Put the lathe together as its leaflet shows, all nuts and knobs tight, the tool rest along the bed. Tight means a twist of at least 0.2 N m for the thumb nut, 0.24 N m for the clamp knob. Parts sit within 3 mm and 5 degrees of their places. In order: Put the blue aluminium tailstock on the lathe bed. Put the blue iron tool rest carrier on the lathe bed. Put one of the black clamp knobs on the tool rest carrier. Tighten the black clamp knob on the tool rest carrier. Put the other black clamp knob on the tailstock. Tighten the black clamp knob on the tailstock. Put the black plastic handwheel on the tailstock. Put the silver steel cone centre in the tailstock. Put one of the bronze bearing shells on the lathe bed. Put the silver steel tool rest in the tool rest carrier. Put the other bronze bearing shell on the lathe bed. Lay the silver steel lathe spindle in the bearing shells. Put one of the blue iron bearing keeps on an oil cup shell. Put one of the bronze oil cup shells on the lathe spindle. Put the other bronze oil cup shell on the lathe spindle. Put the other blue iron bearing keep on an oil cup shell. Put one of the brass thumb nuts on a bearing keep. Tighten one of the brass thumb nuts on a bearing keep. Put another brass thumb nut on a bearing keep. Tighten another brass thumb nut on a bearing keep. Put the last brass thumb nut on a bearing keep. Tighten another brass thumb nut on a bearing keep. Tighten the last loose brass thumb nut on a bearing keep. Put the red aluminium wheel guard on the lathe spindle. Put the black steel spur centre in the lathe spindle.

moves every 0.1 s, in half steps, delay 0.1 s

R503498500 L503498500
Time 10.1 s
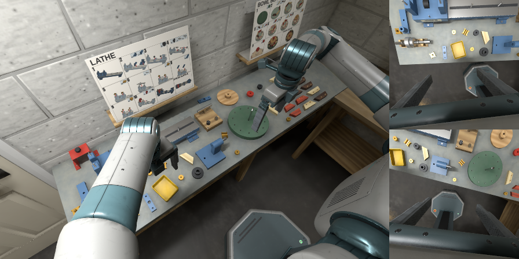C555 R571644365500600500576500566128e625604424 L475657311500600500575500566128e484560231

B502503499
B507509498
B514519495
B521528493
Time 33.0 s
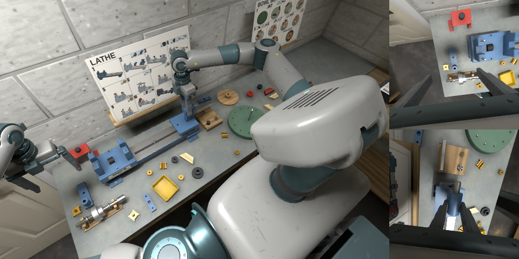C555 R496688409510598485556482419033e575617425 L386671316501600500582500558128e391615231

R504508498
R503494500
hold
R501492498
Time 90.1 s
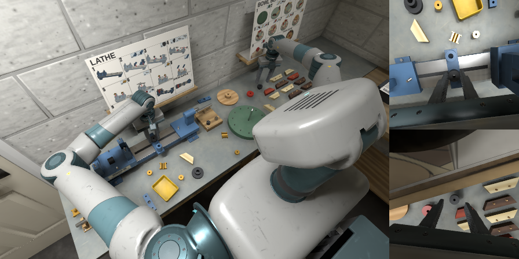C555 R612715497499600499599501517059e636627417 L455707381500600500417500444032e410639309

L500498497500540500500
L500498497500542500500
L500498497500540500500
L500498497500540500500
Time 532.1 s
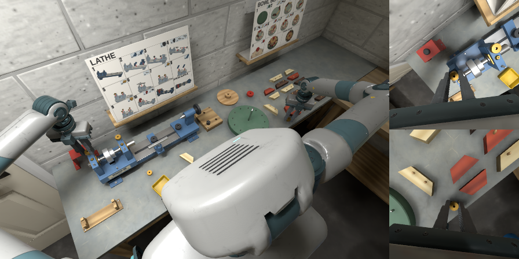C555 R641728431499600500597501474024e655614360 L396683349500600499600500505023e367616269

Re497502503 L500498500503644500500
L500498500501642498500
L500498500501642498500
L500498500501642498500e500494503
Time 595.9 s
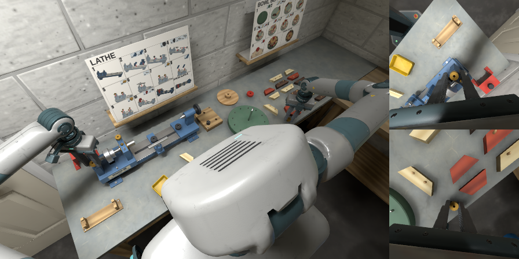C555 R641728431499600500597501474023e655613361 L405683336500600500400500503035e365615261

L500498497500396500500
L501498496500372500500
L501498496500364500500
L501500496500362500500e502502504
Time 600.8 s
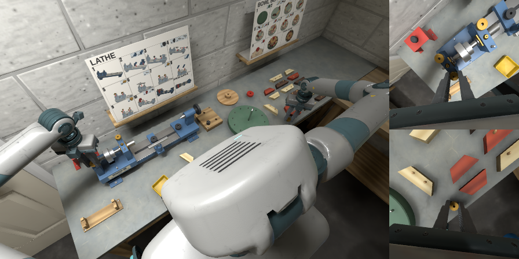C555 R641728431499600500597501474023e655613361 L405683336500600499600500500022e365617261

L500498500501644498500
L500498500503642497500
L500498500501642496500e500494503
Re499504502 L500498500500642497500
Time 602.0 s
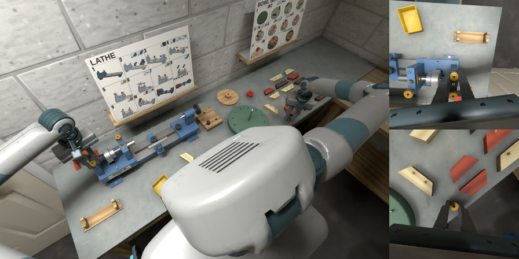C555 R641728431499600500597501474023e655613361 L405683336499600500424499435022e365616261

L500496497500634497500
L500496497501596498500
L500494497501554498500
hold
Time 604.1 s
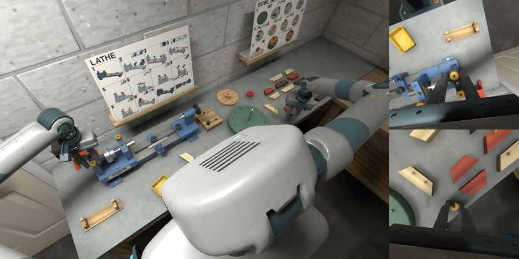C555 R641728431499600500597501474023e655613361 L405683336500600500414500449035e365615261

L498500496500362500500e502502504
L497498497500362500500
L500498497499362502500
L500498497500362500500
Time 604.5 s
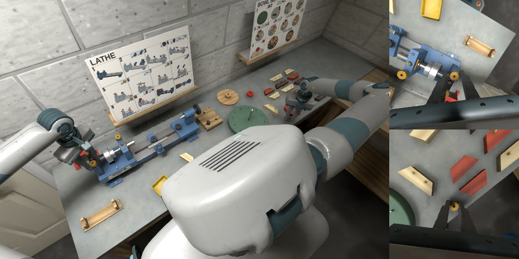C555 R641728431499600500597501474023e655613361 L405683336500600500476500403035e365615261

L500500497500362500500e502504504
L500498497500362500500
L500498497499362502500
L501498496499360502500e502500507
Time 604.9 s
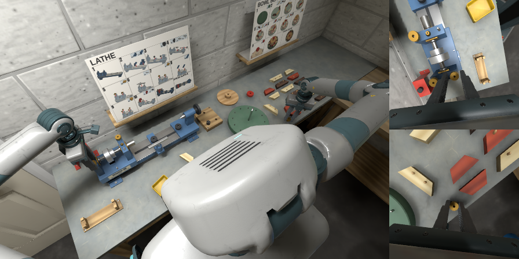C555 R641728431499600500597501474023e655613361 L405683336500600500551500414035e365616261

L500498497499360502500
L500500497500362500500
L500500497500362500500
L498500496500362500500e500506500
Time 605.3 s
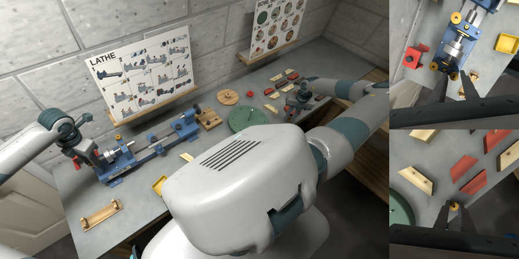C555 R641728431499600500597501474023e655613361 L405683336500600499597500476035e365616261

L498500496500362500500
L498498496500362500500
L500498497500362500500e500500503
L500498497500360500500
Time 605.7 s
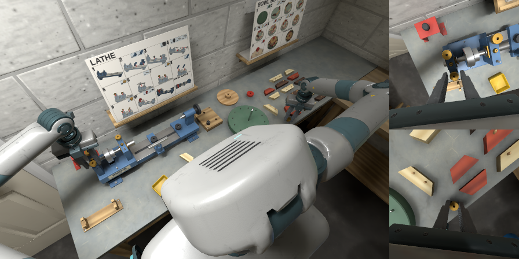C555 R641728431499600500597501474023e655613361 L405683336500600499585500552035e365618261

L501498498500360500500
L500498497500362500500
L500500497500362500500e502502504
L500500497500362500500
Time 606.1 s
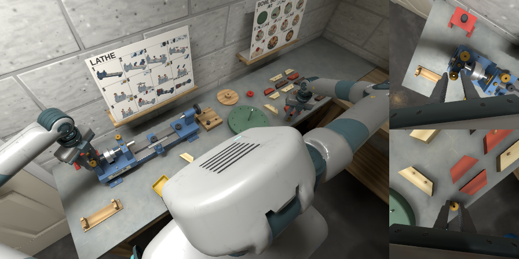C555 R641728431499600500597501474023e655614360 L405683336500600500523500597035e365618261

L500498497500376500500
L500498497500404500500
L500500497500438500500
L500500497500468500500
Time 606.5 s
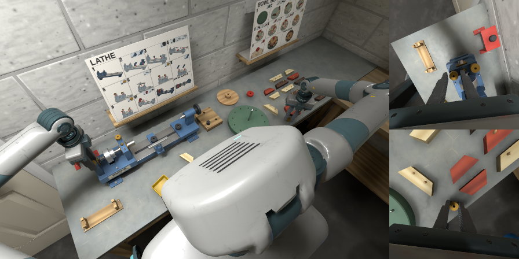C555 R641728431499600500597501474023e655613360 L405683336501600500458501591035e365618261

hold
hold
L500498497500500500465
hold
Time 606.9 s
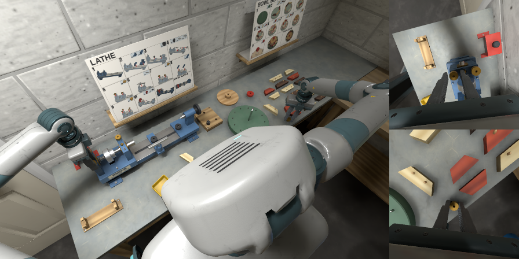C555 R641728431499600500597501474023e655613360 L405683336501600500450501586035e365619261

hold
hold
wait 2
L498498499502544501500
L498498499502588501500
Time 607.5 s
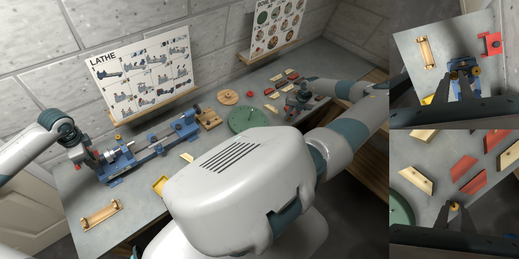C555 R641728431499600500597501474023e655614360 L405683336501600499450501587023e365619261

L498498499503622500500e500490503
L498498499501634498500
L498498499501638498500
L498498499501640498500
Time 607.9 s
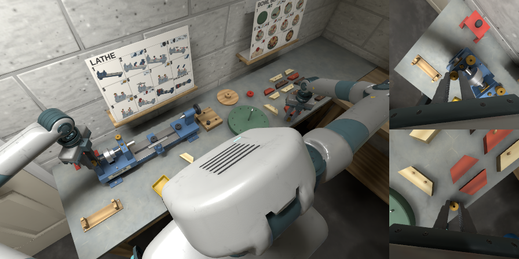C555 R641728431499600500597501474023e655614360 L405683336501600499513501599023e365618261

L498498499503640500500
L498498499503640500500e502494504
L498498499503640500500
L498498499501640498500
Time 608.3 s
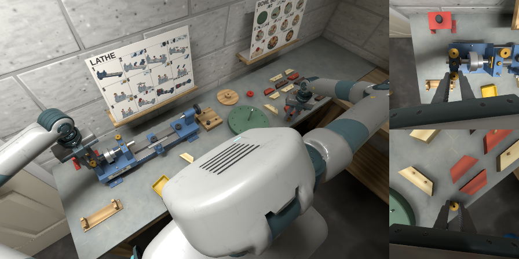C555 R641728431499600500597501474023e655614360 L405683336501600499579500561023e365618261

L498498499501638498500
L500498500501638498500
L500498500503638500500e500492503
L500498500503640500500
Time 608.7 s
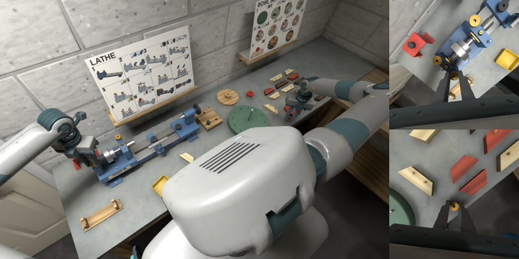C555 R641728431499600500597501474023e655614360 L405683336500600499599499487023e365617261

L500498500501640498500
L500498500501640498500
L498498499501640498500
L498498499501634498500e500496500
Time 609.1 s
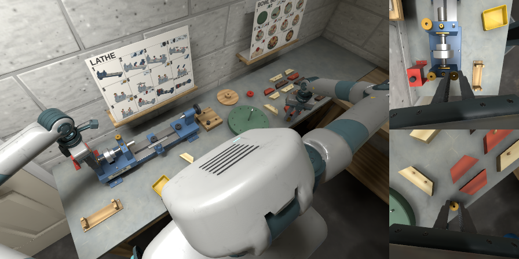C555 R641728431499600500597501474023e655614360 L405683336500600499561499420023e365616261

L500498497501610498500
L500498497501584498500
L500498497503562500500
L500498500503552500500
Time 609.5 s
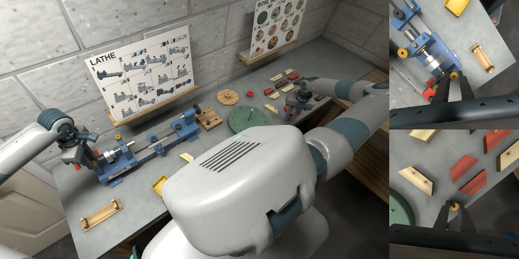C555 R641728431499600500597501474023e655613361 L404683336500600499504499400023e365616261

L500498500502550501500
L500496500500548500500
L501498498500548500500
L500498497500548500500
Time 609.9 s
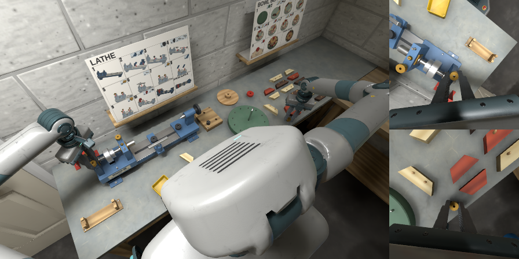C555 R641728431499600500597501474023e655613361 L404683336500600499475499403023e365616261

L500496497500548500500
L500496497501550498500
L500496497501550498500e502494504
L500496497501548498500
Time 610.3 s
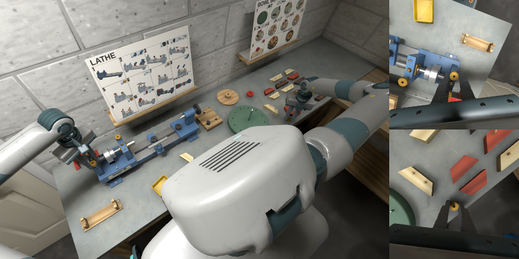C555 R641728431499600500597501474023e655613361 L404683336500600499450499414023e365616261

L500496497500538500500
L500498497500490500500
hold
hold
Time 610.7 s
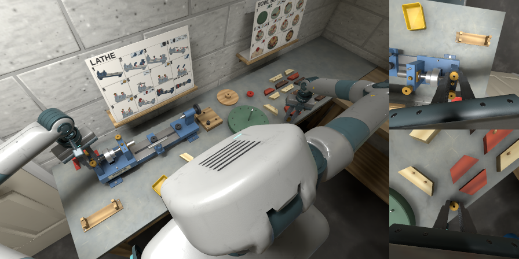C555 R641728431499600500597501474023e655613361 L404683336500600499440500420023e365615261

hold
hold
L500498497500502500500
L500498497500506500500
L500498497500508500500
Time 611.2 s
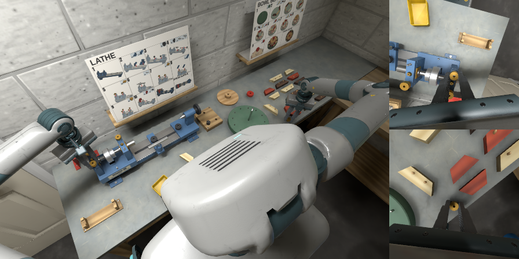C555 R641728431499600500597501474023e655613361 L404683336500600499445500417022e365616261

L500498497500510500500
L500498497500510500500
hold
L500498497500506500500
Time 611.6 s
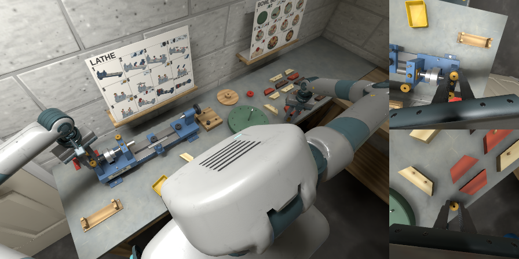C555 R641728431499600500597501474023e655613361 L404683336500600499441499419022e365616261

hold
L500498497500500500500
hold
hold
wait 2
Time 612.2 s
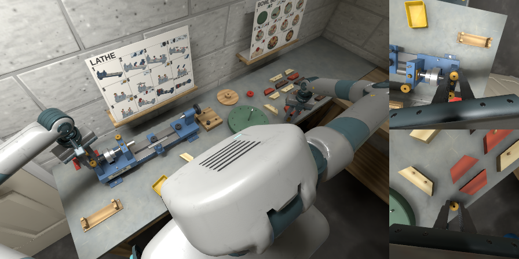C555 R641728431499600500597501474023e655613361 L404683336500600499441499419022e365616261

hold
L500498497500502500500
L500498497500506500500
L500498497500508500500
L500498497500510500500
hold
L500498497500506500500
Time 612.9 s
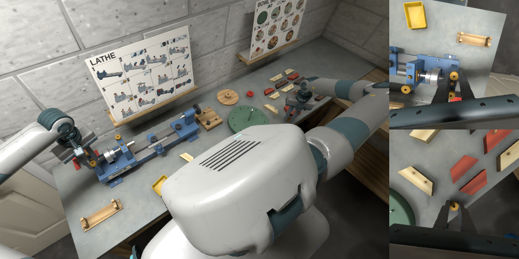C555 R641728431499600500597501474023e655613361 L404683336500600499439499421022e365616261

hold
L500498497500506500500
L500498497500500500500
hold
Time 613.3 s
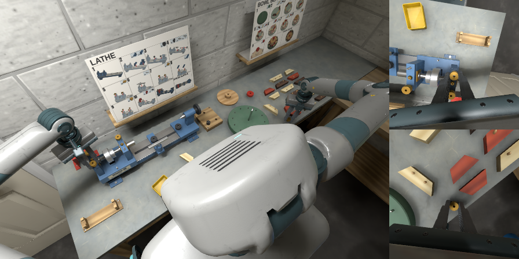C555 R641728431499600500597501474023e655613361 L404683336500600499438499422022e365616261

hold
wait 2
L500498497500500500515
hold
hold
